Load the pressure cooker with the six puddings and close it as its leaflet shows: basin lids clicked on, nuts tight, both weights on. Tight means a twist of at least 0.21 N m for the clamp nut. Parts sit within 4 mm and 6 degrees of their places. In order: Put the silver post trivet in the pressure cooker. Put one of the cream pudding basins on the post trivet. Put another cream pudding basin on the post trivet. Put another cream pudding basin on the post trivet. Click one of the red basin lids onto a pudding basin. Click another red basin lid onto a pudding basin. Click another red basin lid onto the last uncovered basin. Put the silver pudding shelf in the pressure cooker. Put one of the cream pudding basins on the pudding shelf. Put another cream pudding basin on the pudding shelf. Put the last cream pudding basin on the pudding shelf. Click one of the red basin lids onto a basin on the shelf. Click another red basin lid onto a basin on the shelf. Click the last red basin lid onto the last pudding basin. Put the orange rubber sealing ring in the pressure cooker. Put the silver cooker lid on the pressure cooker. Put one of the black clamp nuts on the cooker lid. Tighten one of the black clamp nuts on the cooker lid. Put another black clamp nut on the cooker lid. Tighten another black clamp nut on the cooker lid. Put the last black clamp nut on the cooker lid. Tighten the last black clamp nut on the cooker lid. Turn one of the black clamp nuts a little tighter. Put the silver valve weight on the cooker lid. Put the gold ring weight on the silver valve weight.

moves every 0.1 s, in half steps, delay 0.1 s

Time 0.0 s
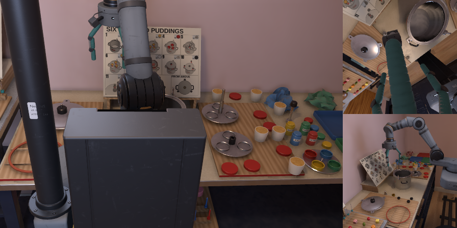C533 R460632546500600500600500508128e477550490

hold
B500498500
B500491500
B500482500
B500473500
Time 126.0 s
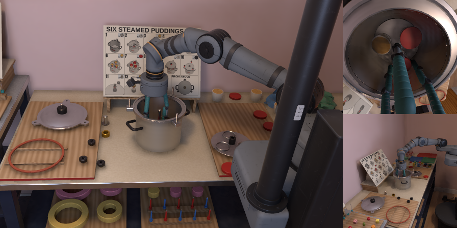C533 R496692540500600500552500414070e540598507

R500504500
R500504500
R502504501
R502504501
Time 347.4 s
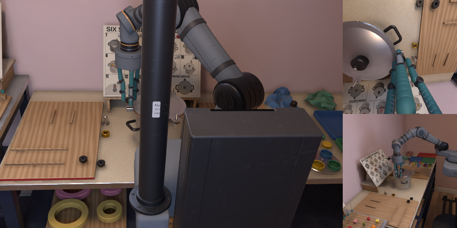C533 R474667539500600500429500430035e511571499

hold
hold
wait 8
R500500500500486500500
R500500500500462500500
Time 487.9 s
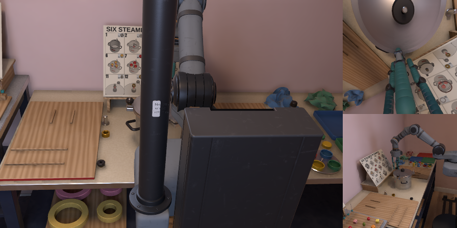C533 R516668565500600501403501475042e518566513

hold
hold
hold
R500500500500486500500
R500500500500462500500
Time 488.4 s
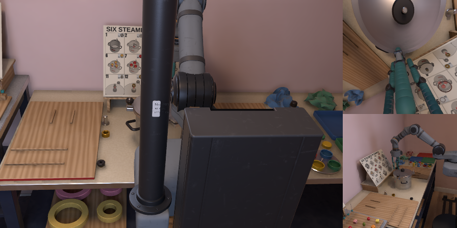C533 R516668565500600501403501475043e518566513

R500500500500446500500
R500500500500440500500
R500500500500438500500
R500500500500440500500
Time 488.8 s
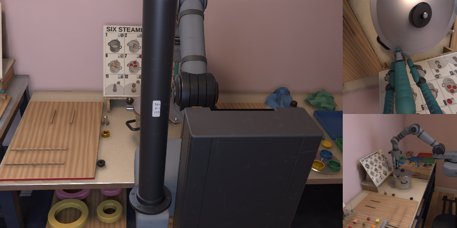C533 R516668565500600501419501442043e519566513

R500500500500440500500
R502500501500440500500
R499500502500440500500
R500500500502440501500
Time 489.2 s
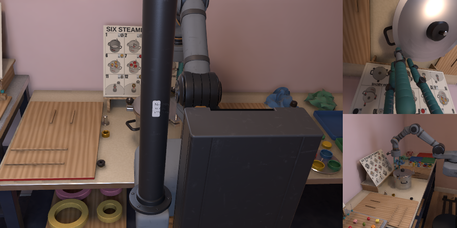C533 R516668565500600501454501411043e520565513

R500500500501440503500
R500500500500442500500
R500500500500442500500
R500500500500440500500
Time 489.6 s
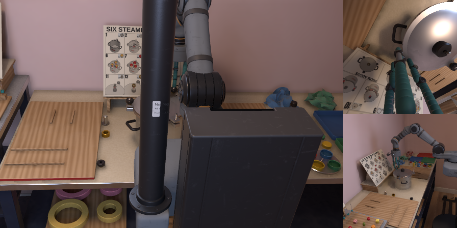C533 R516668565499600502498502400043e522565513

R501500498500440500500
R501500498500440500500
R500500500500440500500
R500500500500440500500
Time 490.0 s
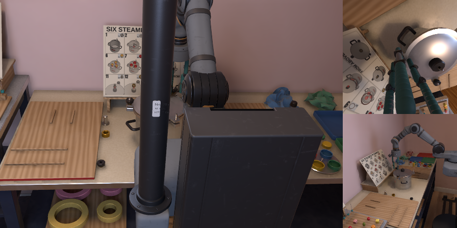C533 R516668565499600501543502410043e523565513

R502500501500440500500
R499500502500440500500
R499500502500440500500
R500500500500440500500
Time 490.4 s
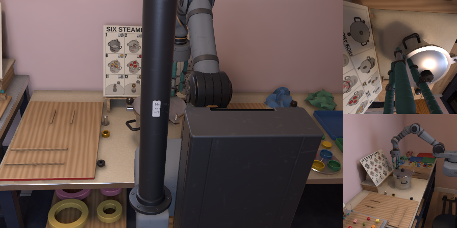C533 R516668565499600501579501439043e524565514

R503500499500440500500
R500500500500440500500
R500500500500440500500
R498500499500440500500
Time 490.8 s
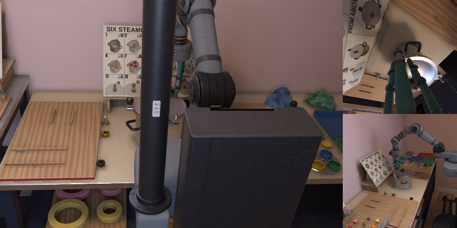C533 R516668565499600500598501481043e525565514

R500500500500440500500
R500500500500454500500
hold
R500500500499496502500
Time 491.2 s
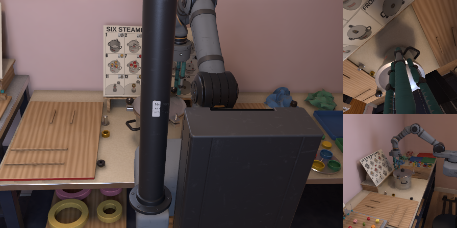C533 R516668565499600500597501524043e526565514

hold
hold
R500500500
hold
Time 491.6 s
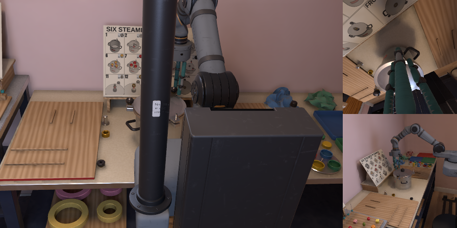C533 R516668565498600500597502525043e526566514

hold
R500500500500500500460
R500500500500500500460
R500500500500500500460
R500500500500500500464
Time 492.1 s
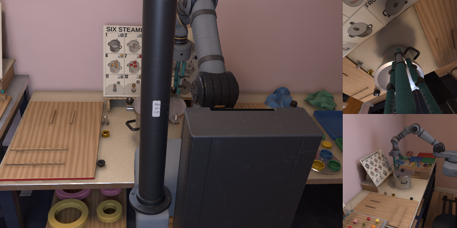C533 R515668565498600500597502525032e526566514

hold
hold
hold
hold
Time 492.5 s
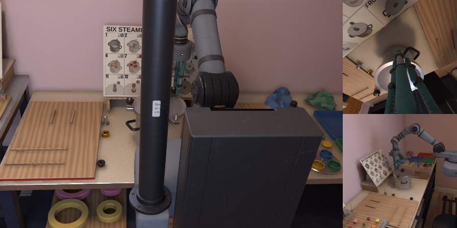C533 R515668565498600500597502525028e526566514

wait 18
R500500500500518500500
R500500500498550499500
R500500500498572499500
R498500499500578500500
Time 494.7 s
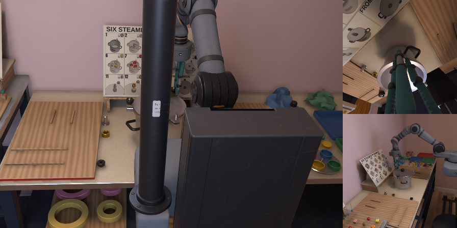C533 R515668565498600500600502508028e526566514

R498500499500578500500
R500500500498576499500
R500500500498576499500
R500500500500578500500
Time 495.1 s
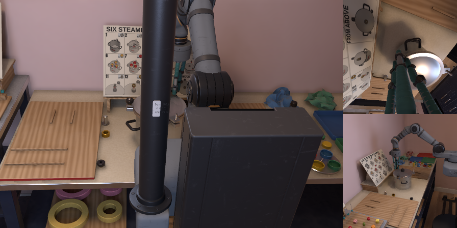C533 R516668565499600501587502450028e524565514

R500500500500578500500
R500500500499578502500
R500500500499578502500
R500500500500578500500
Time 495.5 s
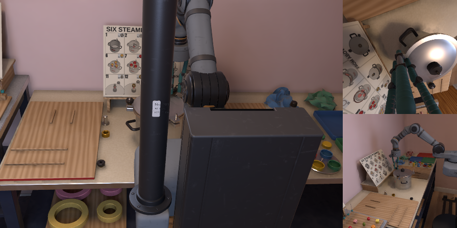C533 R516668565499600501544501410028e523565514

R498500499500578500500
R498500499499576502500
R500500500499576502500
R500500500499578502500
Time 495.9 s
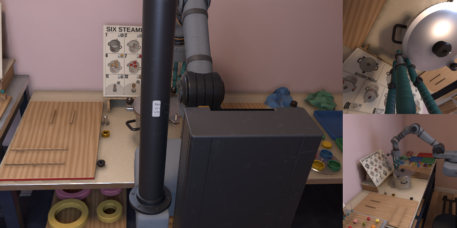C533 R516668565500600501486501401028e521565513

R500500500499578502500
R500500500499578502500
R500500500500578500500
R500500500500578500500
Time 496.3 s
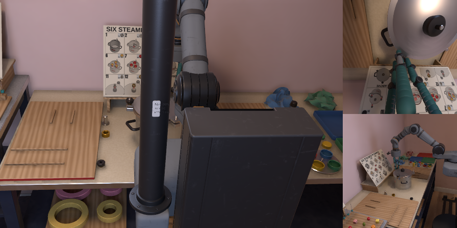C533 R516668565500600501432501426028e519566513

R500500500500578500500
R500500500500560500500
R500498500500528500500
hold
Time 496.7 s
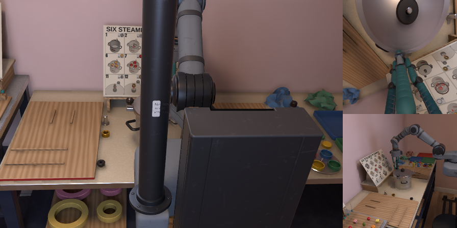C533 R516668565501600501404501472028e518566513

hold
R500498500500500500515
hold
hold
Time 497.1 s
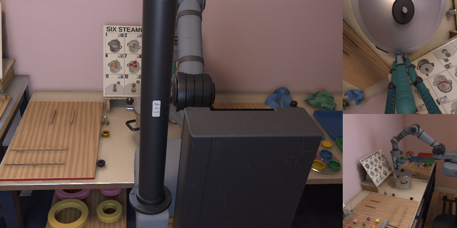C533 R516668565501600501403501475029e518566512

hold
R500502500
hold
hold
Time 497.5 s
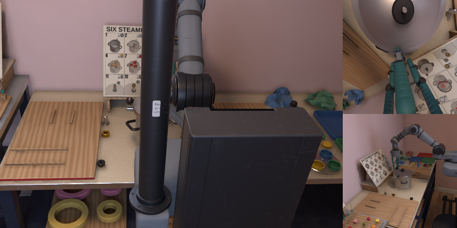C533 R516668565501600501403501475043e518566512

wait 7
R500500500500500500460
R500500500500500500460
R500500500500500500460
R500500500500500500463
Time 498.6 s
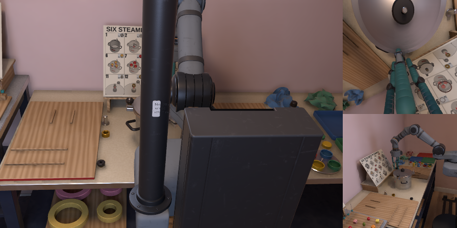C533 R516668565501600501403501475033e518566513

hold
hold
hold
hold
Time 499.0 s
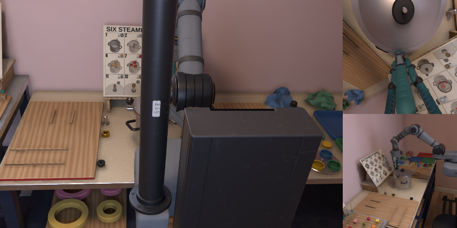C533 R516668565501600501403501475028e518566513

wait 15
R500500500500500500515
hold
hold
hold
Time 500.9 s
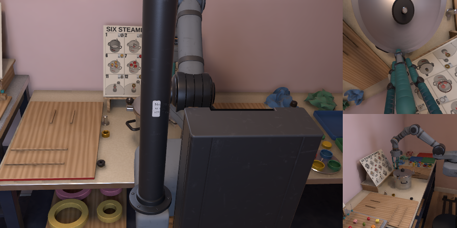C533 R516668565501600501403501475038e518566512

hold
hold
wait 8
R500500500500486500500
R500500500500462500500
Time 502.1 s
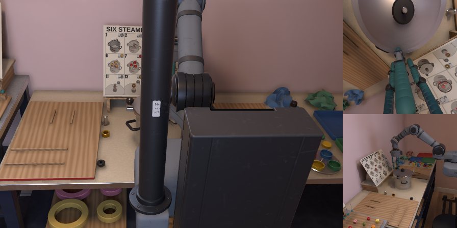C533 R516668565501600501404501473043e518566513

R500500500500444500500
R500500500500440500500
R500500500500440500500
R500500500500440500500
